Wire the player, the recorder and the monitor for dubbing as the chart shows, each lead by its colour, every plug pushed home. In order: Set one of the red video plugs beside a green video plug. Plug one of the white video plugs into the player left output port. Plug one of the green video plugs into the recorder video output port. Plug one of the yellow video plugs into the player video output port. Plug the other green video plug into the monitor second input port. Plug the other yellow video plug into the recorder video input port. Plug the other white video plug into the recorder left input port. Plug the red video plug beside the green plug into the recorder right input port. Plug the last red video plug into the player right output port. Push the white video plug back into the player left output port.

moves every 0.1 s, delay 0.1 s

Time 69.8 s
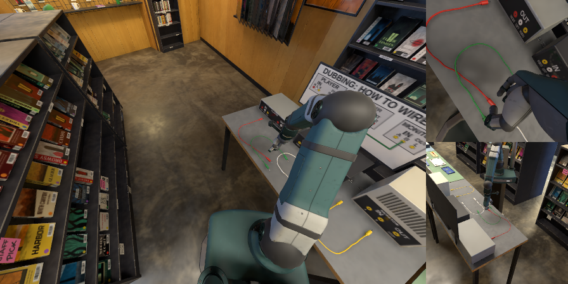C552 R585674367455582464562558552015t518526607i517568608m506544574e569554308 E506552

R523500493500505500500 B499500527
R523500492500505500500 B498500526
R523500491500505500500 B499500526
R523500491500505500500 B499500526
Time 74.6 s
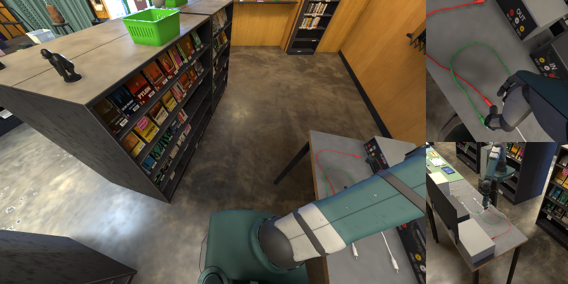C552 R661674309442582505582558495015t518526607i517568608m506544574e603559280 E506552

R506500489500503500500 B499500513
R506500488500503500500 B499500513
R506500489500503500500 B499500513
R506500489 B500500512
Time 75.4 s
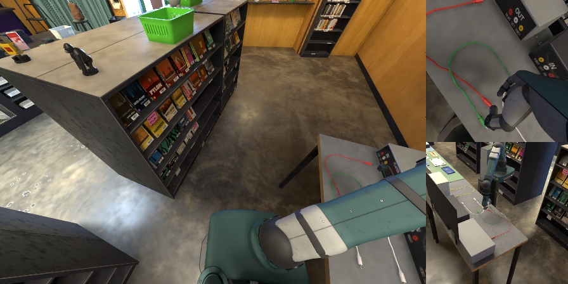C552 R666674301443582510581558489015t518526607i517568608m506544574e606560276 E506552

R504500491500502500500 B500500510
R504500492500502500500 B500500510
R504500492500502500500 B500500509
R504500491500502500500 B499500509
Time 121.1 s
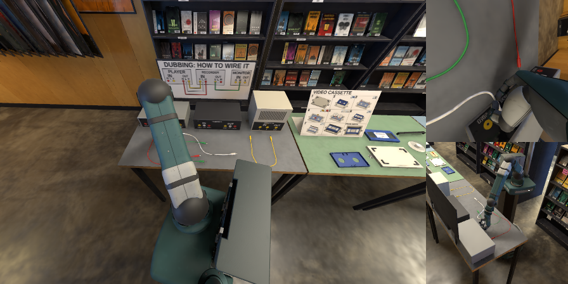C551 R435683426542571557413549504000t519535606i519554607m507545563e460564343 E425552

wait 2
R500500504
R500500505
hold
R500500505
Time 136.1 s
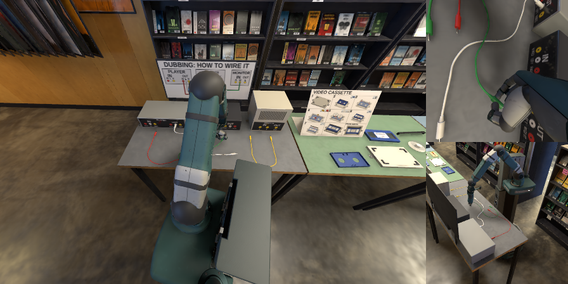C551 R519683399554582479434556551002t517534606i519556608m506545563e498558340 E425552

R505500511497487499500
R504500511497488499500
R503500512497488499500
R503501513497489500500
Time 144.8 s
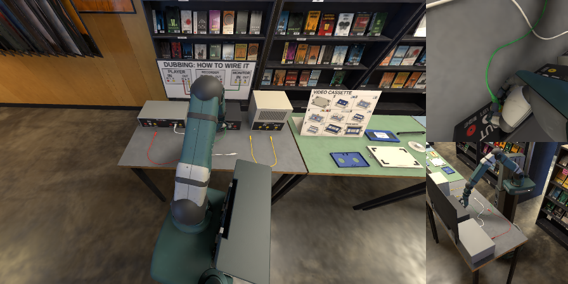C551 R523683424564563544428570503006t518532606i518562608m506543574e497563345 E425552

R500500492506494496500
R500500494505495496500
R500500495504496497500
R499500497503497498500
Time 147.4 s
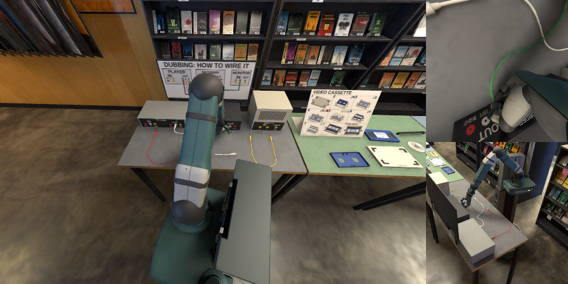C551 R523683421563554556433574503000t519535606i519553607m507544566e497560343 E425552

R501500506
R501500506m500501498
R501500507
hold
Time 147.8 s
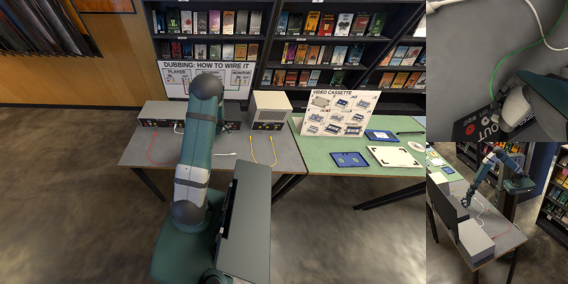C551 R523683422563554556433574503000t519535606i519553607m507544564e497561343 E425552

R501500507
R501500508
R501500509
hold
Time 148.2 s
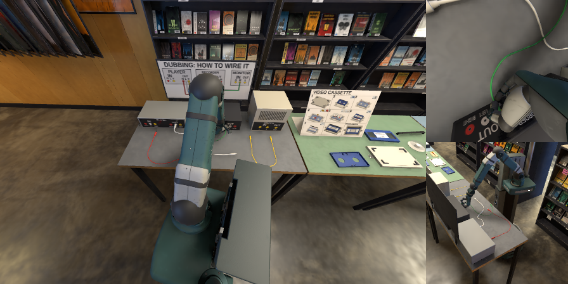C551 R523683422563554556433574503000t520535606i519553607m507545563e497561344 E425552

hold
hold
R502500505
R502500506
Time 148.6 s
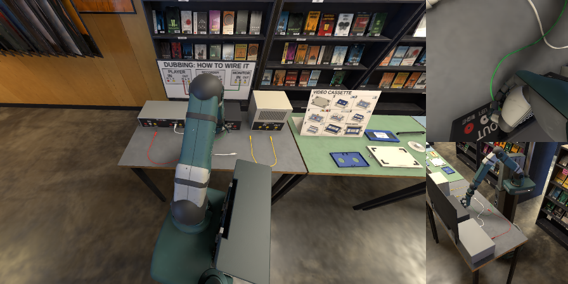C551 R523683423563554556433574503000t520535606i519553607m507545563e497561344 E425552

R503500506
R503500507
hold
hold
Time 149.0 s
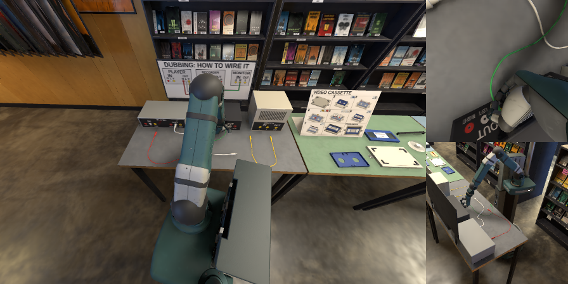C551 R523682423563554556433574503000t520535606i519553606m507545563e497561344 E425552

R502500508
Rt497507496i501495499
hold
Rt499507497i501494498
hold
hold
R503501508
hold
hold
R503501508
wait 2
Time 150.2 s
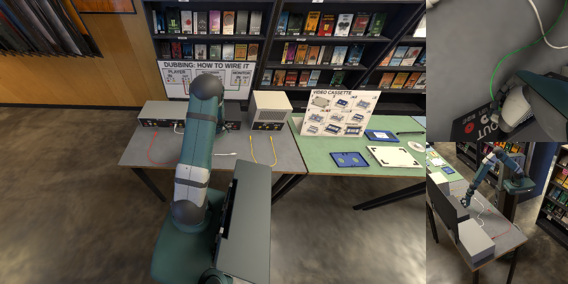C551 R523683423563554556433574503000t520535606i519553606m507545563e497561344 E425552

R503501505t499503499i500497500
R503501502t500501500i500499500
Rt500498500i500502500
R502501502t500495500i499504500
Rt499489500i499513501m500499503
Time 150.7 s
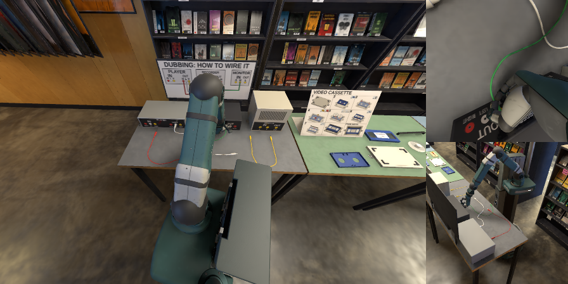C551 R524683423563554556433574503000t520535606i519553606m507545563e497561343 E425552

Rt498491502i498515502m500499506
R498499499499501501500t498497500i498515502m500500507
R494497496498503502500i499504501m500500506
R493495495497504503500i500499501m500500505
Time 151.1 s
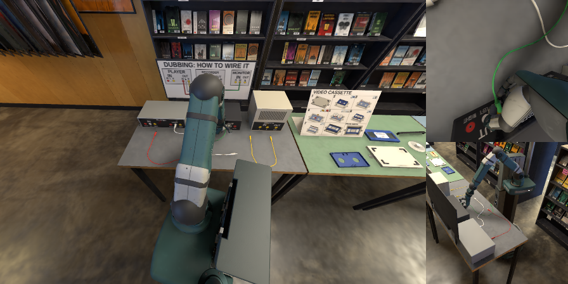C551 R523683423563555555433574503016t518525607i517569607m507544568e497561343 E425552

R493494496496504504500i500497500m500500504
R495492499495505504500i500498500
R496489500494506504500
R497487501493507505500
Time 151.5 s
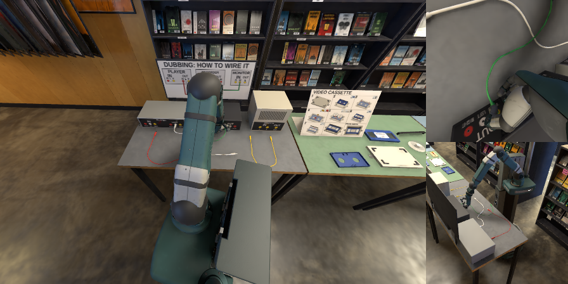C551 R521681421563559550430571503014t518526606i517568608m507544573e496559342 E425552

R497485501492508505500
R498484502491508505500
R499483503490508505500
R499484503490509504500
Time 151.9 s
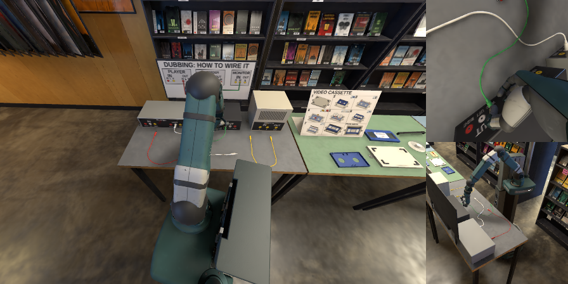C551 R520675421563569535425567504014t518527606i517567608m507544574e495559341 E425552

R499485503490509504500
R499487504490508503500
R499489505491508503500
R499491507492507502500
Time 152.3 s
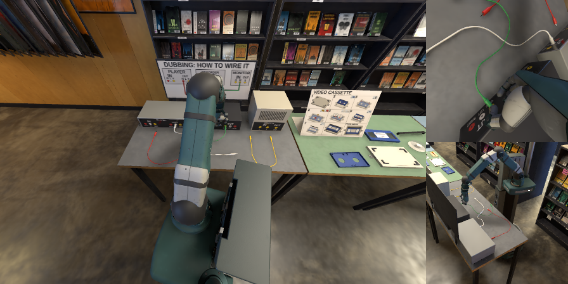C551 R519669421562576517422563504014t518527606i517567608m507544574e495561343 E425552

R499492508492506502500
R499493509493505502500
R499495509494505501500
R499497508495504501500
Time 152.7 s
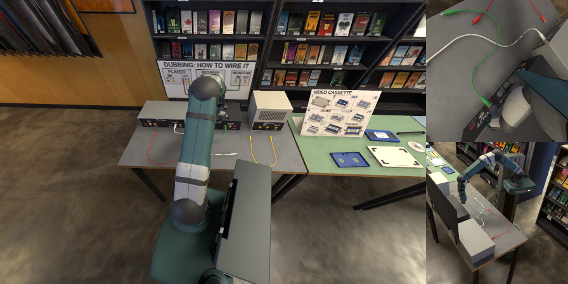C551 R519665424561579503421561504014t518527606i517567608m507544574e496566347 E425552

R499497506495503501500
hold
R500499501499501500500
hold
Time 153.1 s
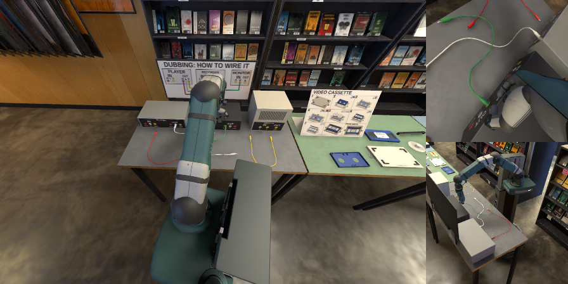C551 R518664426560580495420560503014t518527606i517567608m507544574e496570351 E425552

hold
R501500500501503500500t499497501i499504500
R501500500502506499500
R501499499503508499500
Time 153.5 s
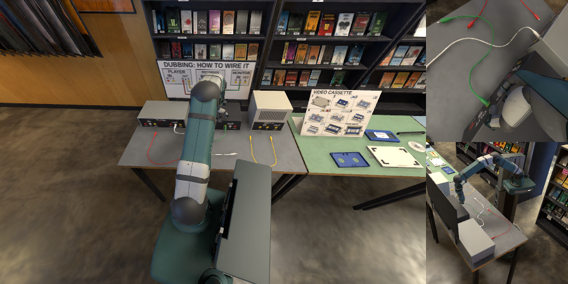C551 R518664426560580494420560505015t518526606i517568608m507544574e496570351 E425552

R501499499503508499500i500501500
R502499499504508499500
R503499499504509500500
R503498500504510500500
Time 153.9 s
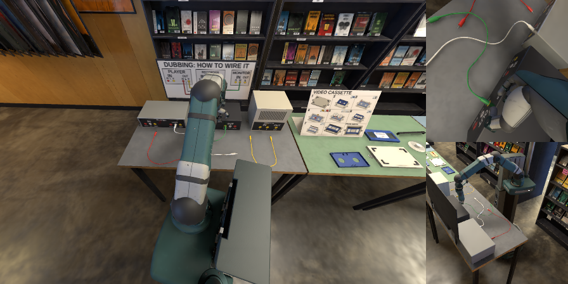C551 R519664426559580491422560517018t517524607i517571608m507544574e496568350 E425552

R503498500504511500500
R503499500504512500500
R503499499505513500500i499500500
R503498499505514500500
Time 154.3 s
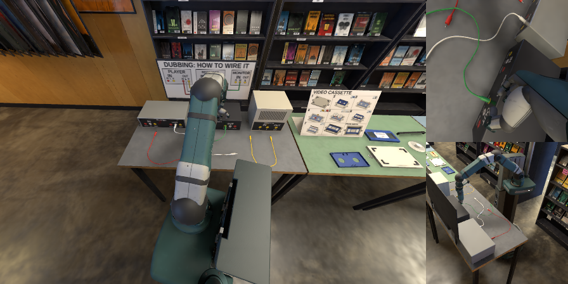C551 R520663425558580486426559532018t517524607i517570608m507544574e497566348 E425552

R504498499506515501500
R504498499506515501500
R503498499507516501500
R503497498507517502500
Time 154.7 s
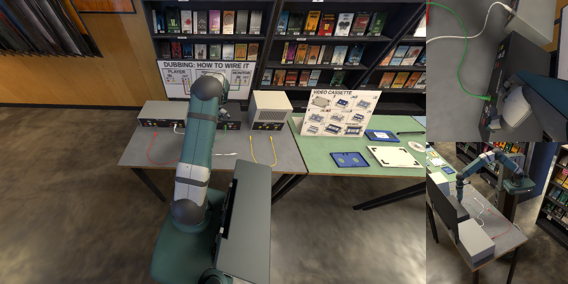C551 R521663425554582481434555551019t517523607i517570608m507544574e497563345 E425552

R504498498507518502500
R505497498507518502500
R504497498508518503500
R504496497508518503500
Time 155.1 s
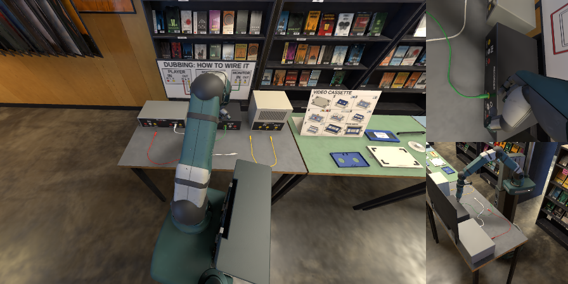C551 R522662424548585477446549569019t517523607i517570608m507544574e498560342 E425552

R504497497508519503500
R505497498508519504500
R504497498508518504500
R504497497509517504500
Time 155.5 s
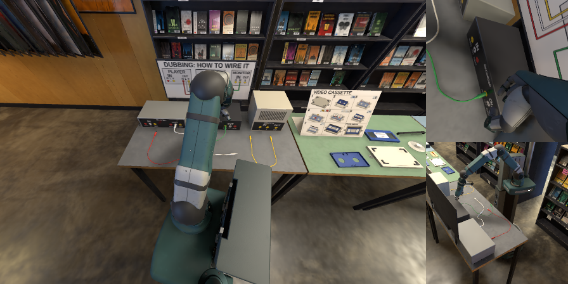C551 R524661423537590476465538586019t517523607i517570608m507544574e498557338 E425552

R504497497509517504500
R504497497508516505500
R504497498507515505500
R504498498507515505500
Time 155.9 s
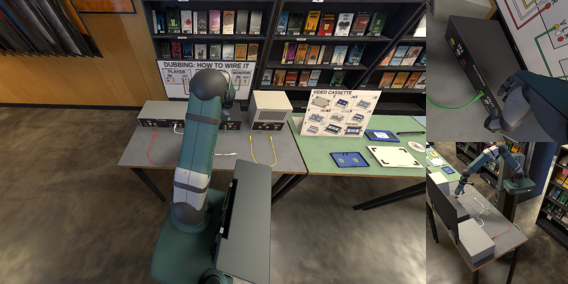C551 R525660422524595480488524596019t517523607i517570608m507544574e499554335 E425552

R504499497507514505500
R504499498507512504500
R503499498507511504500
R502499498506511504500
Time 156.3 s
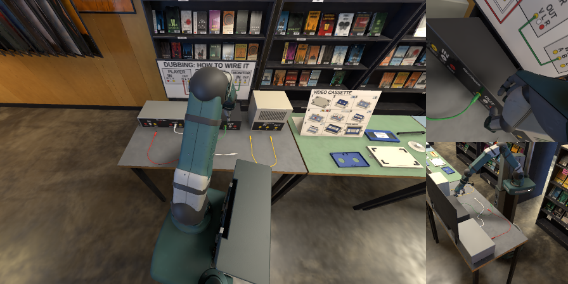C551 R526659421515598485504515599019t517523607i517570608m507544574e499552332 E425552

R502498498506510504500
R502499498505509504500
R503499499505508503500
R502499499505508503500
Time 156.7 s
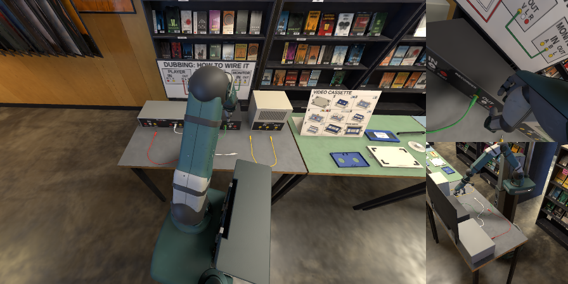C551 R527659421507599492520506598019t517523607i517570608m507544574e499550330 E425552

R502498499505507503500
R501499498504507503500
R501500498503506503500
R501500500502504502500
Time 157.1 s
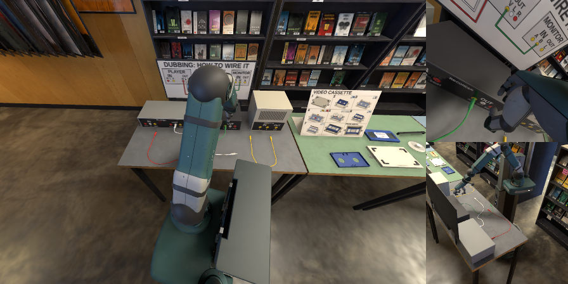C551 R527658421502600498528501596019t517523607i517570608m507544574e499549328 E425552

hold
R500500500
hold
B501500500
B508500500
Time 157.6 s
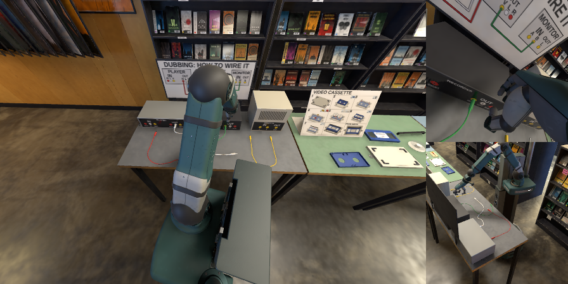C551 R527658421500600500533500594019t517523607i517570608m507544574e499549328 E425552

B521500500
B537500501
B550500501
B558500501
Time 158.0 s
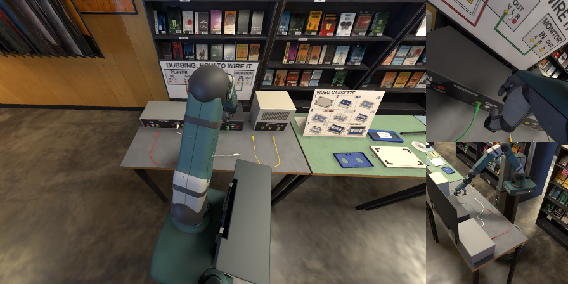C551 R527658421500600500533500594019t517523607i517570608m507544574e499549328 E425552

B561500501
B559500501
B553500501
B542500501
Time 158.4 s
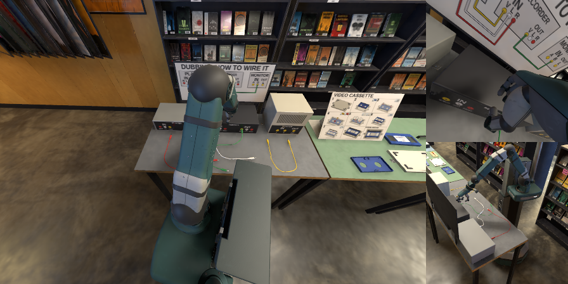C551 R527658421500600500533500594019t517523607i517570608m507544574e497549329 E425552

B527500501
B511500499
B504500492
B504500480
